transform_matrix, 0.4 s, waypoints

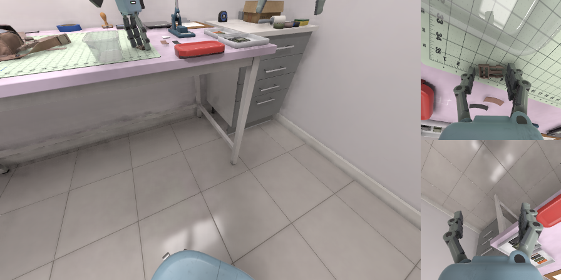R 635 1 114, -5 0 -100, 0 100 0, 104. L 668 482 10, 5 0 -100, 37 93 2, 63. Camera 153 27 144, 66 23 -72, 33 -95 0
right matrix: -0.999 0.000 -0.049 0.635 0.000 1.000 0.002 0.001 0.049 0.002 -0.999 0.114; gripper: 0.104
left matrix: -0.928 0.370 0.053 0.668 0.370 0.929 -0.003 0.482 -0.051 0.017 -0.999 0.010; gripper: 0.063

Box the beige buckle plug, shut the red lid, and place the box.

left matrix: -0.927 0.370 0.054 0.668 0.370 0.929 -0.001 0.482 -0.050 0.019 -0.999 0.010; gripper: 0.055
